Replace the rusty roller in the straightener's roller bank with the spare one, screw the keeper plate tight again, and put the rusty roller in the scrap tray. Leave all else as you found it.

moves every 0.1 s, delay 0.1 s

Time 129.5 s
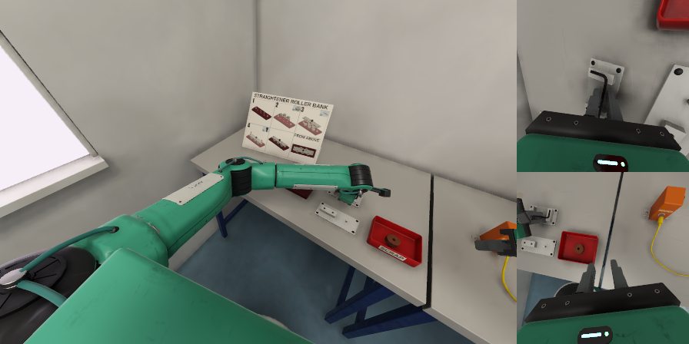C543 R632600291513590542595500470030e655560181 L593641363530587540447550431005e482592342

hold
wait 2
L498495500
L498491499499500500500
L494490494493499505500
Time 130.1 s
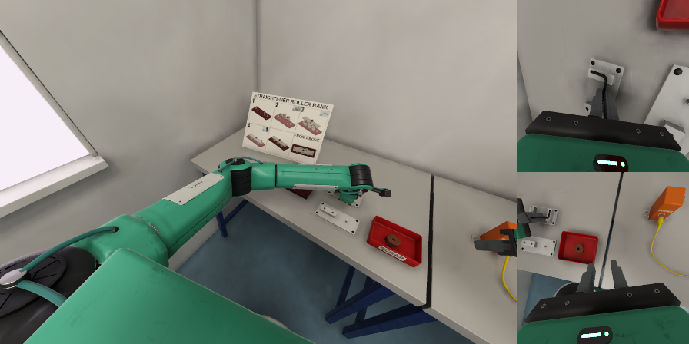C543 R632600291513590542595500470030e655560181 L592640363530587540447550431004e482591342

L488491489485499511500
L485493484479500516500
L482495481476500519500
L485499483480500515500
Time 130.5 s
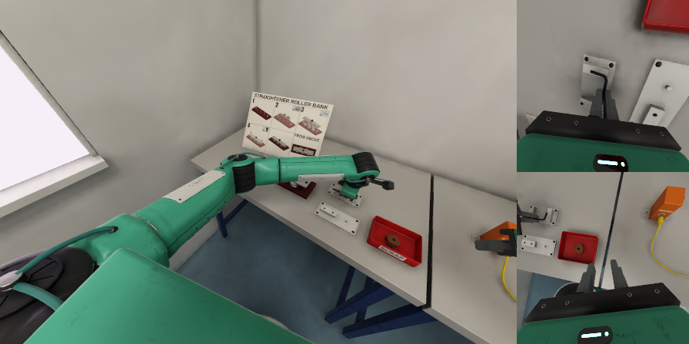C543 R632600291513590542595500470030e655560180 L587637357509599513440516421004e488586340

L490503490486500510500
L496505497493500505500
L500502501498500502500
L502498504
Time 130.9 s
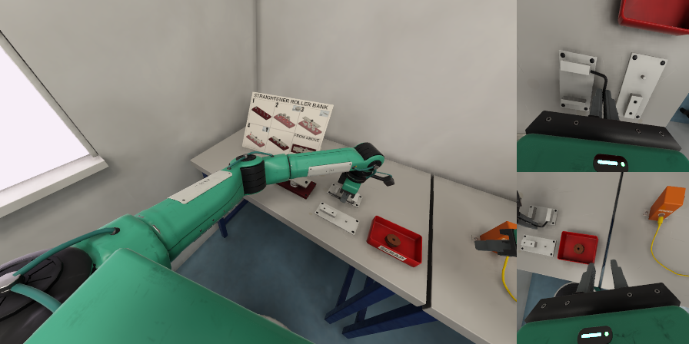C543 R632600291513590542595500470030e655560181 L585638355500600500439500421004e493586338

L502495505
L503494506
L504494507
L505495509
